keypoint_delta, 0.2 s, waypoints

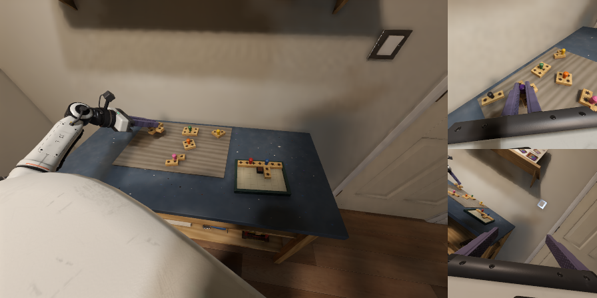R 467 282 -90, -5 7 100, 91 -40 8, 128. L -319 429 585, 55 58 60, 74 0 -68, 15. Base. Head 33 46. Camera 526, 0 71 70, 100 0 0

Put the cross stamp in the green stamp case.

R500500500500500500500500500 L504500498491499508514499488 B500500500
